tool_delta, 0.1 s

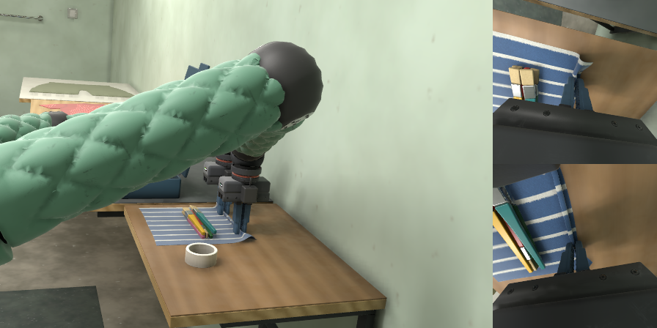R 34 463 1231, 0 100 0, 94 0 33, 6. L -9 463 1352, 0 100 0, 95 0 32, 6. Camera 476, 3 24 97, 99 -11 0

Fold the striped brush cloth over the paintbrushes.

R499498502500500500499 L500498502501500500499
